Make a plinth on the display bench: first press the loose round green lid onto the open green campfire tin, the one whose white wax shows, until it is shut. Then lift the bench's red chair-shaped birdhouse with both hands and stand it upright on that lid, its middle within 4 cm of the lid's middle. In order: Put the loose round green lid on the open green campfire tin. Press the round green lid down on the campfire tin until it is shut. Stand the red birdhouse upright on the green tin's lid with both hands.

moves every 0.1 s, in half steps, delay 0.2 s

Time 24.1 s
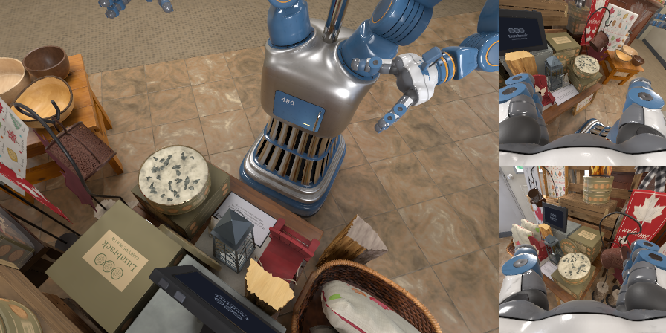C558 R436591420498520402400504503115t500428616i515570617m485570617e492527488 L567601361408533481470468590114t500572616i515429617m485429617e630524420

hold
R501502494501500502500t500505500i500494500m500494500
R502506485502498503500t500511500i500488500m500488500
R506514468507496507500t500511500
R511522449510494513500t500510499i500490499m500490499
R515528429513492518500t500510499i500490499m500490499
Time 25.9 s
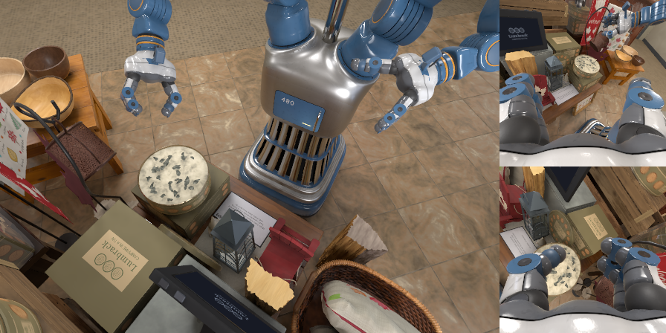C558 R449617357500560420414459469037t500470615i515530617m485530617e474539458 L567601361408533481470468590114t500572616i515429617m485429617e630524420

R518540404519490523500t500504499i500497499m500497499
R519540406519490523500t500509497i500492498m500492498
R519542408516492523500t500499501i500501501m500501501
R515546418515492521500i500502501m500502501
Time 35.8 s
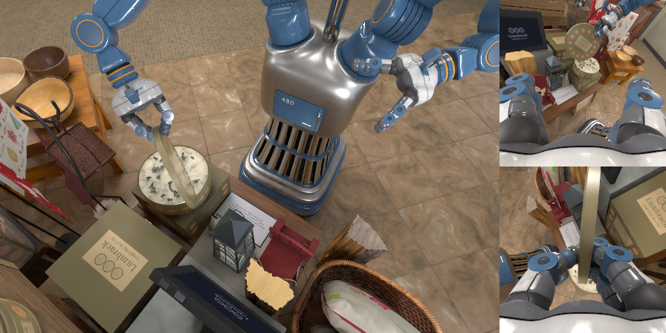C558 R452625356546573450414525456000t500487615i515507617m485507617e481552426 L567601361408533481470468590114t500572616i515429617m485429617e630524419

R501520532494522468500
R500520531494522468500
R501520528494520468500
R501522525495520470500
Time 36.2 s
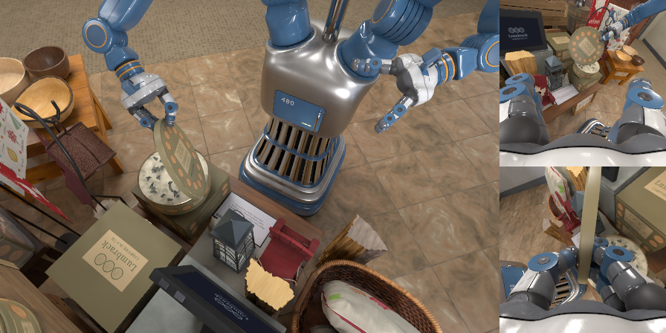C558 R452630364553558439416545469000t500487615i515507617m485507617e476553430 L567601361408533481470468590114t500572616i515429617m485429617e630524419

R503524524497522469500
R503524524496522467500
R502526522494520468500
R502526522494520468500
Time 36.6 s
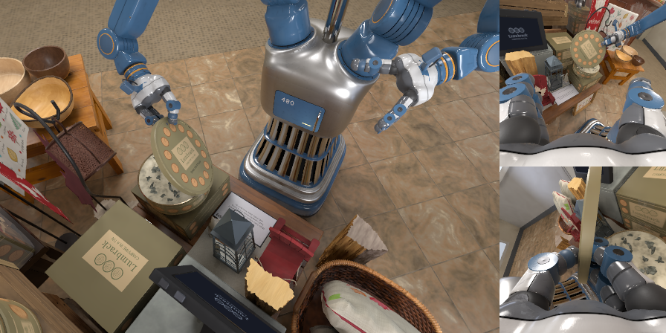C558 R452635369555544429425563481000t500487615i515507617m485507617e470556433 L567601361408533481470468590114t500572616i515429617m485429617e630524419

R502528522494522468500
R500528523495522470500
R497528525495522470500e477532505
R494530525494522468500
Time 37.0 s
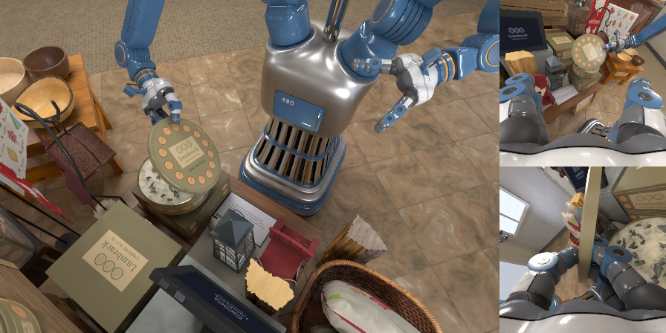C558 R453641374551528419439579489000t500487615i515507617m485507617e464562436 L567601361408533481470468590114t500572616i515429617m485429617e630524419

R488534526494520468500
R482534528494520468500
R480536529494522468500
R482536528495522470500
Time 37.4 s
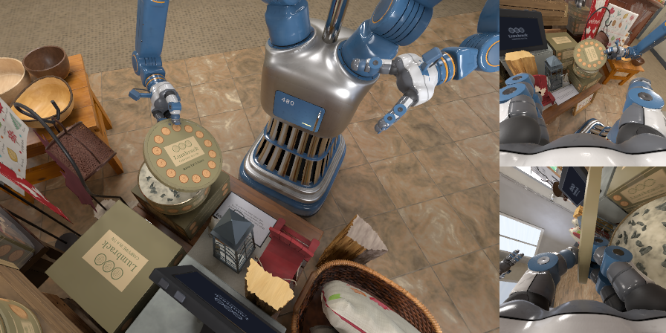C558 R450648380542514411458591494000t500487615i515507617m485507617e458571438 L567601361408533481470468590114t500572616i515429617m485429617e630524420

R482536528495522470500
R482534528494522468500
R484532527494520468500
R484530524495520470500
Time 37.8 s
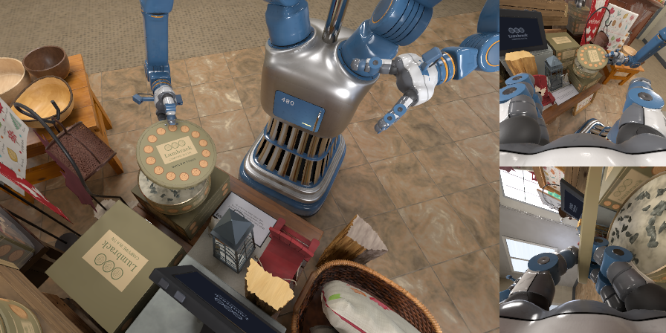C558 R446656386529503404480598497000t500487615i515507617m485507617e452582442 L567601361408533481470468590114t500572616i515429617m485429617e630524420

R489524516495516477500
R493516511498510485500
R497506507499506494500
hold
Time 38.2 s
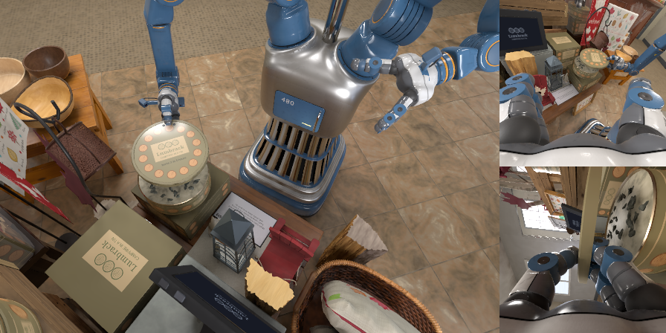C558 R443662390516495401499600495000t500487615i515507617m485507617e449589445 L567601361408533481470468590114t500572616i515429617m485429617e630524420

R500500500500500500500
hold
hold
R500508500503500501500
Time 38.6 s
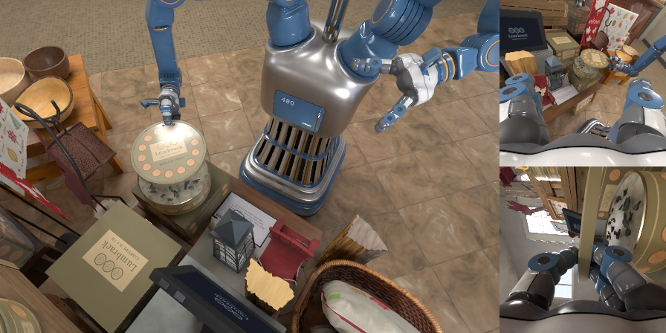C558 R443662390514495401501600495000t500487615i515507617m485507617e449589445 L567601361408533481470468590114t500572616i515429617m485429617e630524420

R500520500
R501534497507500500500e502522487
R501546497510500501500e505526481
R500546496508500502500e502532487
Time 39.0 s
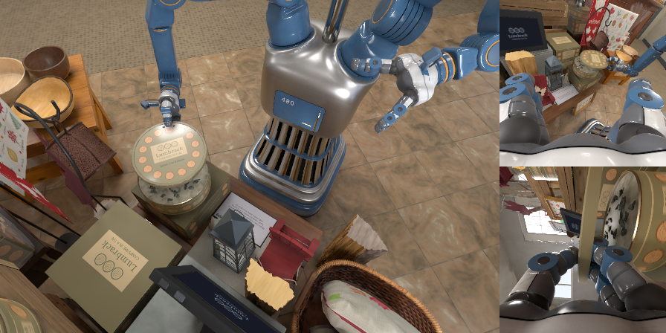C558 R443666390514497401501600497000t500487615i515507617m485507617e449592444 L567601361408533481470468590114t500572616i515429617m485429617e630524420

R501542497506500501500
R500534500
R500530500503500501500
R502526499
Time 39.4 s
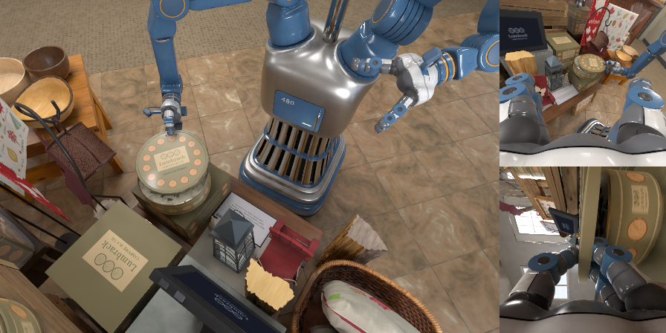C558 R443675389514502401500600502000t500487615i515508617m485507618e449599442 L567601361408533481470468590114t500572616i515429617m485429617e630524419

R500522500m500489493
hold
R500506500
hold
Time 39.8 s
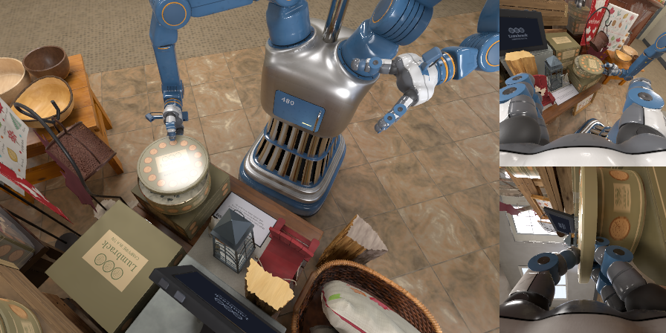C558 R443680389514502401500600502000t500488614i515509618m485509619e449603443 L567601361408533481470468590114t500572616i515429617m485429617e630524419

hold
Rt500512492i500490494m500490494 L490502499496504498500t500498500i500503500m500503500
Rt500504497i500496498m500496498 L477508500491508496500t500495500i500505500m500505500
Rt500499500i500501498m500501498 L460516499485514495500t500495500i500505500m500505500
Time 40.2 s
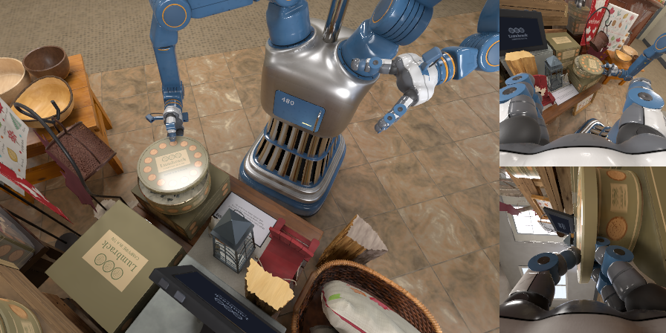C558 R443680389514502401500600502000t500488614i515509618m485509618e449603443 L567601361408533481470469590114t500572616i515429617m485429617e630524419

Rt500499500i500504500m500504500 L444522497479520492500t500495500i500504500m500504500
R500500500t500498500i500503498m500503498 L437524497474522492500t500495500i500504500m500504500
R499500503t500498500i500503499m500503499 L435524498473524491500t500495500i500504500m500504500
R501500509t500493500i500507499m500509500 L433524499473524491500t500496500i500504500m500504500
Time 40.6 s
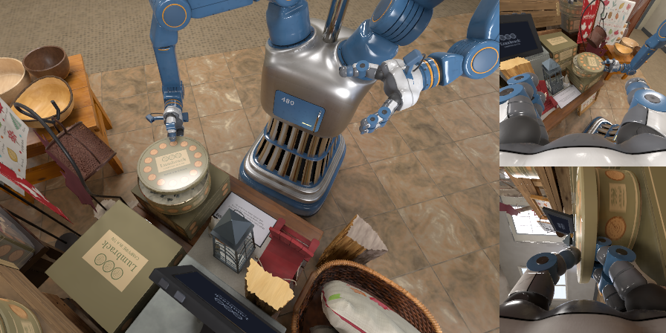C558 R443681389514503401499600503003t500487614i515512618m485512618e449603443 L557605360407536488481482596108t500566616i515435618m485435618e627525409

R499500517t500487501i500513500m500513500 L432524497473524491500t500496500i500504500m500504500
R495500529t500482501i500516500m500516500 L435526498473522491500t500496500i500504500m500504500
R495500541t500484502i500516500m500515500 L435524498473522491500t500496500i500504500m500504500
R494496544i500512500m500512500 L433524499475524490500t500496500i500504500m500504500
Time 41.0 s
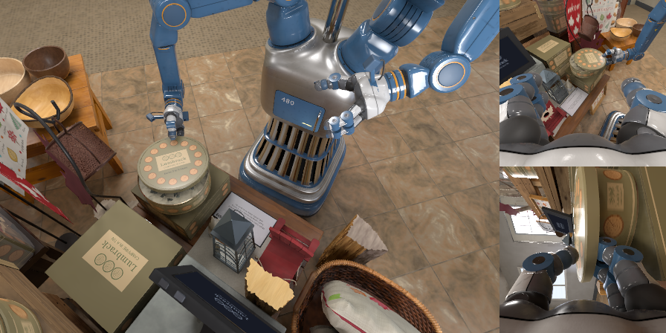C558 R443681392514503401499600503018t500479614i515519617m485520617e448603444 L543611359409541498499503600098t500561616i515440618m485440618e619528398

R494488536 L433524499475524490500t500496500i500504500m500504500
R498476523m500504500 L435524498473524491500t500496500i500504500m500504500
R501468509 L435524498473524491500t500496500i500504500m500504500
R502472496500500500500t500499500 L435524498474522492500t500496500i500504500m500504500
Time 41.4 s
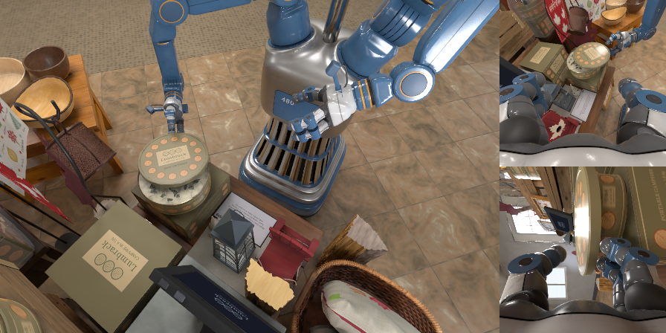C558 R441679400514504401499600503043t500466616i515532617m485532617e447600448 L528616359412548505518522596090t500557616i515444618m485444618e610531389

R503482486e506480487 L432524497474522492500t500496500i500504500m500504500
R502488477 L432526497473522491500t500496500i500504500m500504500
R504494469 L435526498473524491500t500496500i500504500m500504500
R504496469 L435524498473524491500t500496500i500504500m500504500
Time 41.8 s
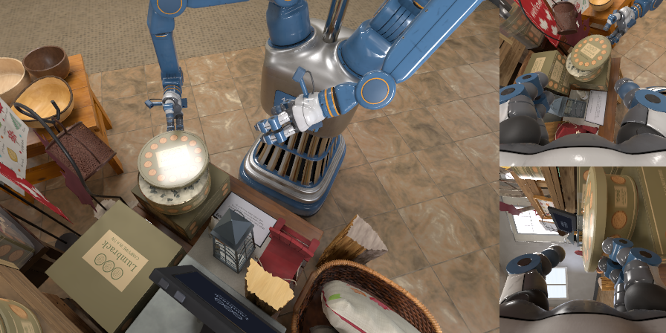C558 R442674399514504401499600504045t500465616i515533617m485534617e448596446 L513622358417555510536538585081t500552616i515448618m485448618e599536383

R504494472 L433524499473522491500t500496500i500504500m500504500
R504492476 L433524499473522491500t500496500i500505500m500505500
R503494479 L435524498473524491500t500495500
R502496485 L435524498473524491500i500505500m500505500
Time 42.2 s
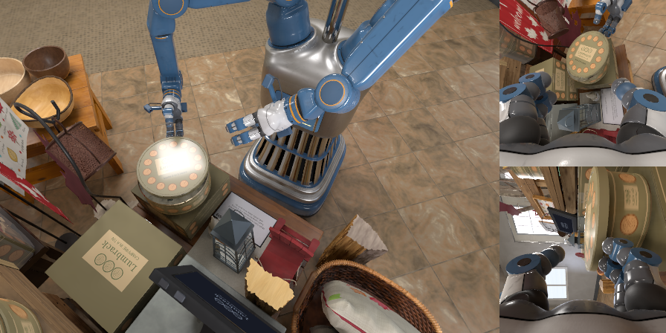C558 R443673392514504401499600503046t500465616i515533617m485534617e449595444 L498628357424563513553550568073t500548616i515452618m485452618e586540379

R502498487 L433524499473522491500t500495500i500505500m500505500
R501498490 L433524499473522491500t500495500i500505500m500505500
R501500494 L433526499473524491500t500495500i500505500m500505500
R501504497 L433532499475524490500t500495500i500505500m500505500
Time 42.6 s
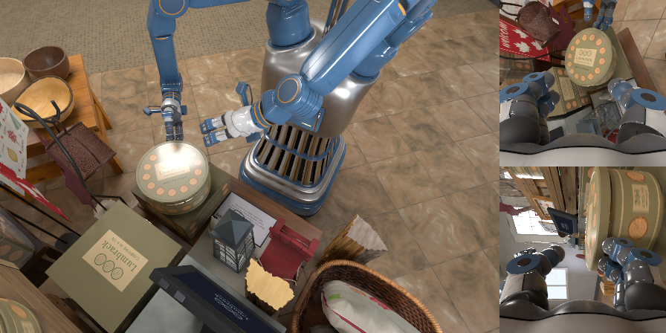C558 R443672389514504401500600504046t500465616i515534617m485534617e450594442 L484633357431571513568558546064t500544616i515457618m485457618e570545381

R500506500 L433538499475522490500t500495500i500505500m500505500
L434546501474520492500t500494500i500505500m500505500
L438554503477520493500t500494500i500506500m500506500
L446558503480518494500t500494500i500506500m500506500
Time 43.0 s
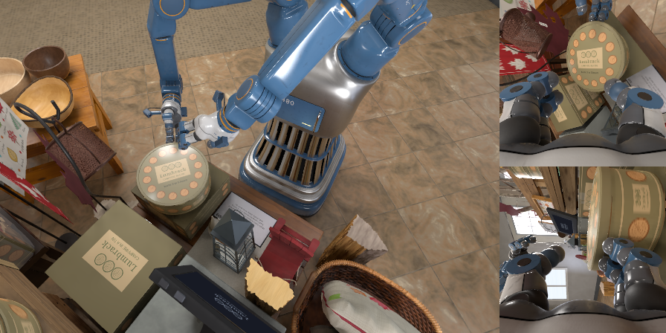C558 R443673388514504401500600504046t500465616i515534617m485534617e450595442 L469641356439578510578558522053t500538616i515462618m485462618e554555385

L453560503482514494500t500494500i500506500m500506500e445556518
L460558504485512495500t500494500i500506500m500506500e451556516
L464552506486512497500t500494500i500506500m500506500e461554513
L473540502489508497500t500494500i500506500m500506500e473542510
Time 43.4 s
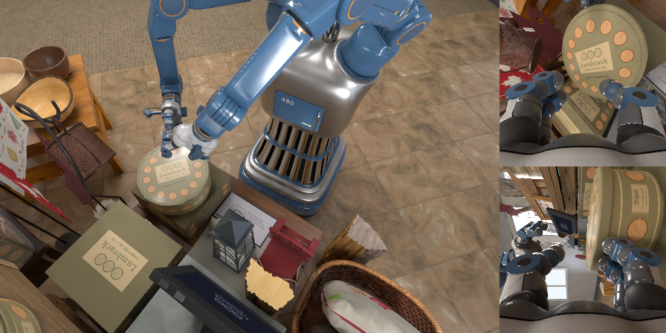C558 R443673388514504401500600504046t500465616i515534617m485534617e450595442 L457654357444583506583556503041t500532616i515468618m485468618e541567388

L484526501493506500500t500494500i500506500m500506500e483528506
L491510501t500494500i500506500m500506500e492514503
L498502501t500494500i500506500m500506500
Ri500500501 Lt500494499i500506499m500506499
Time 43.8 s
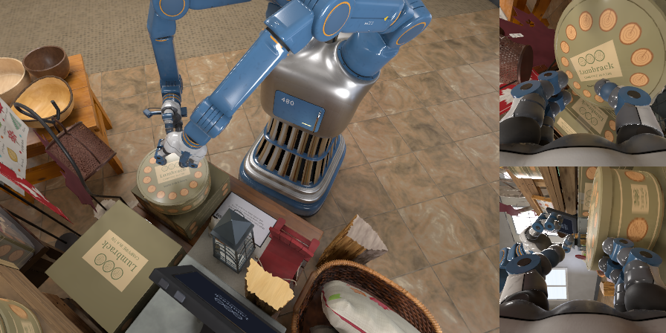C558 R443673388514504401499600503046t500465616i515534617m485534617e450595442 L452662357446584504584555494028t500525616i515474618m485474618e537574389

Lt500494499i500506499m500506499
Lt500494500i500506500m500506500
Ri500499500 Lt500495500i500505500m500505500
Lt500495500i500505500m500505500
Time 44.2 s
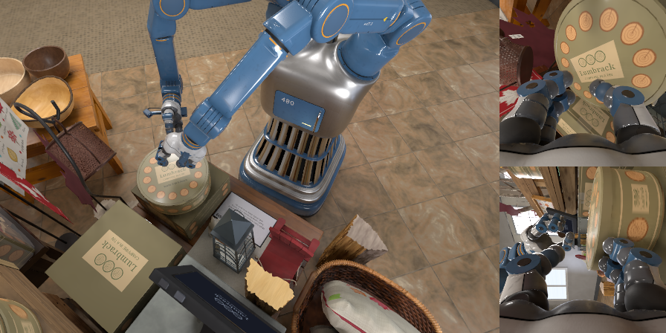C558 R443673388514504401500600503046t500465616i515534618m485534617e450595442 L452662357445584504583555494016t500519616i515480617m485480617e537574389

Lt500495500i500507502m500507502
Lt500495500i500507503m500507503
Lt500495500i500508501m500508501
R501500502i500499499 L498502501t500495500i500508499m500508499
